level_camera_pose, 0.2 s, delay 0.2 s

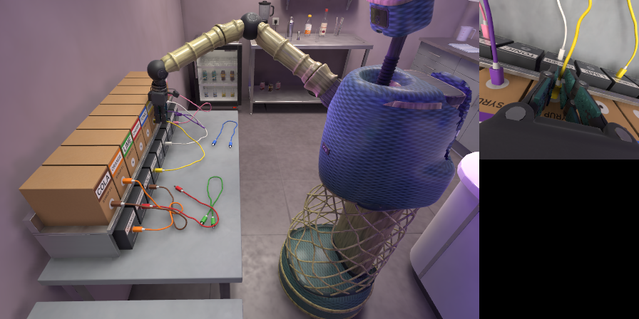R -368 594 1085, -11 99 0, 1 0 -100, 15. Base. Camera 1637, 0 61 79, 100 -1 0
R408649521489599500501500400015 B500500500

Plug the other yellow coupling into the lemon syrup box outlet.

R407649522487599499501500400000
